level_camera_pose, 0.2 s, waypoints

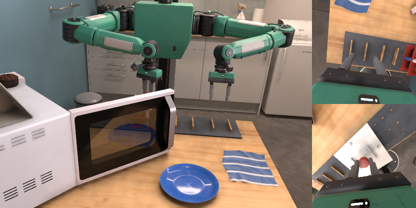R -14 478 1198, 0 100 0, -83 0 56, 30. L 312 482 1179, -2 97 -26, -100 0 9, 62. Base. Camera 634, 2 41 91, 100 -4 0
R496620550500600500417500556030 L578620545498597474400500509062 B500500500

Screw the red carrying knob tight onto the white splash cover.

R497621550501600501417500556000 B500501500
